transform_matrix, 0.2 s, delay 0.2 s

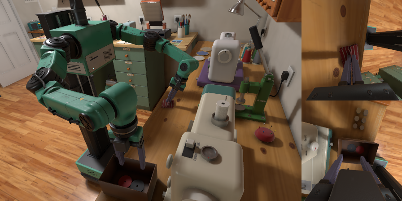R 514 -428 898, 0 0 -100, -99 -14 0, 56. L 468 74 790, -39 -8 -92, -90 -17 40, 3. Camera 715 -684 1330, -36 75 -56, 92 39 -7
right matrix: 0.138 -0.990 -0.002 0.514 -0.990 -0.138 0.001 -0.428 -0.002 0.002 -1.000 0.898; gripper: 0.056
left matrix: 0.186 -0.900 -0.395 0.468 -0.982 -0.170 -0.076 0.074 0.001 0.402 -0.916 0.790; gripper: 0.003

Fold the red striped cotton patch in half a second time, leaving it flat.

right matrix: 0.138 -0.990 -0.003 0.514 -0.990 -0.138 0.002 -0.427 -0.002 0.002 -1.000 0.898
left matrix: 0.187 -0.898 -0.398 0.470 -0.982 -0.171 -0.075 0.075 -0.001 0.405 -0.914 0.786; gripper: 0.000
